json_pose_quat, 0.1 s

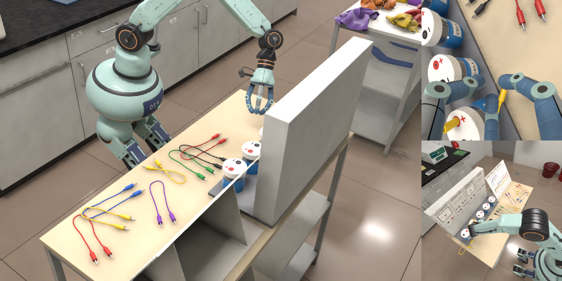R 536 -65 114, 12 -57 -81, -28 77 -58, 21, tips 0 -18 147, 16 9 146, -16 9 146. Base. Camera 1003 -1303 984, -37 70 -61, 88 48 2
{"arm": {"position": [0.536, -0.065, 0.114], "rotation": [0.014, -0.154, 0.940, -0.304], "gripper": 0.021, "thumb": [0.000, -0.018, 0.147], "index": [0.016, 0.009, 0.146], "middle": [-0.016, 0.009, 0.146]}, "base": [0.000, 0.000, 0.000]}

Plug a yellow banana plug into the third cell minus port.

{"arm": {"position": [0.536, -0.062, 0.099], "rotation": [0.012, -0.216, 0.916, -0.338], "index": [0.016, 0.009, 0.147], "middle": [-0.016, 0.009, 0.147]}}
